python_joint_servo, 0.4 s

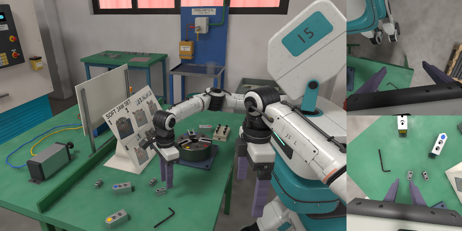R joints 101 -3 -95 49 102 -92 26, 555 19 69, 0 0 -100, 43 -90 0, 36. L joints 132 59 -93 114 125 -110 61, 330 260 228, 0 0 -100, 0 100 0, 128. Torso joints 280. Base. Camera 528 770 697, 0 -91 -42, -100 2 -2
right.servo_j([1.757, -0.052, -1.663, 0.854, 1.779, -1.614, 0.456])
right.gripper.move(0.036)
left.servo_j([2.311, 1.026, -1.626, 1.995, 2.182, -1.922, 1.070])
left.gripper.move(0.128)
torso.move(0.280)
base.move(0.000, 0.000, 0.000)

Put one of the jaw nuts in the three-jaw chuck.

right.servo_j([1.739, -0.113, -1.661, 0.644, 1.760, -1.636, 0.353])
